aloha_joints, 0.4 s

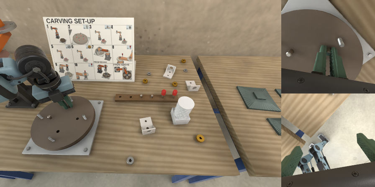R joints 133 111 -76 133 -75 111 -120, 252 -482 204, -1 0 -100, -58 -82 1, 110. L joints 106 57 -78 109 -98 93 -100, 492 293 62, 0 0 -100, 48 -88 0, 9. Torso joints 355. Base. Head 0 50. Camera 209 0 472, 64 0 -77, 0 -100 0
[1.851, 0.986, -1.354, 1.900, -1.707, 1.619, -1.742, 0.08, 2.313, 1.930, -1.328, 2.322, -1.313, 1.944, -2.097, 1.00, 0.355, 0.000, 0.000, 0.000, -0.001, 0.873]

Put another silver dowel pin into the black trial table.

[1.846, 0.987, -1.356, 1.900, -1.712, 1.613, -1.741, 0.23, 2.313, 1.930, -1.328, 2.322, -1.313, 1.944, -2.096, 1.00, 0.355, 0.000, 0.000, 0.000, 0.001, 0.873]
